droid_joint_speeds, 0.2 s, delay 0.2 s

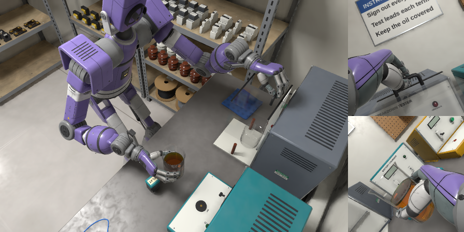R joints 11 25 4 127 18 -27 94, 509 -210 972, 69 71 -14, 72 -69 0, 70, tips 14 5 124, 20 90 125, 3 91 125, -13 92 121. L joints 78 16 -16 101 16 -62 23, 697 127 1193, 71 -23 -67, -69 0 -73, 0, tips 16 -40 123, 22 -53 123, 5 -48 122, -12 -50 120. Torso joints 428. Camera 781 -561 1845, -38 48 -79, 79 62 0

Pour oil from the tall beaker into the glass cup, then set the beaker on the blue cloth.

[0.20, -0.25, -0.53, -0.08, -0.29, -0.03, -0.07, 0.42, 0.000, 0.000, 0.000, 0.000, 0.000, 0.000, 0.000, 0.000, 0.000, 0.000, 0.000, 0.000, 0.00, 0.00, 0.00, 0.00, 0.00, 0.00, 0.00, 1.00, 0.000, 0.000, 0.000, 0.000, 0.000, 0.000, 0.000, 0.000, 0.000, 0.000, 0.000, 0.000, 0.001]
